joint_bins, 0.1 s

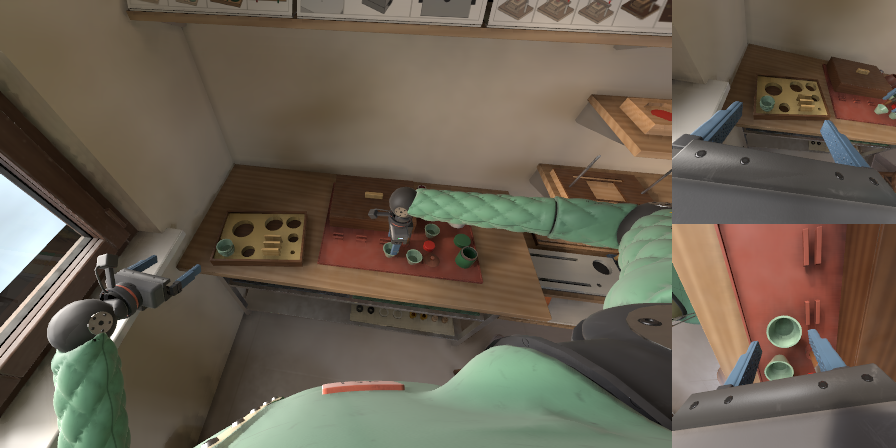R joints 43 60 -75 112 58 -74 -22, 594 -330 84, 0 0 -100, 97 -25 0, 66. L joints -20 12 15 141 43 -67 -23, 532 295 287, 78 -37 -50, -43 -90 0, 110. Torso joints 915. Base. Head -13 52. Camera 131 -20 866, 60 -14 -79, -22 -97 0

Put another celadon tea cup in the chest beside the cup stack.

127 127 127 125 127 130 127 153 128 128 128 128 128 128 128 255 128 128 128 128 128 128
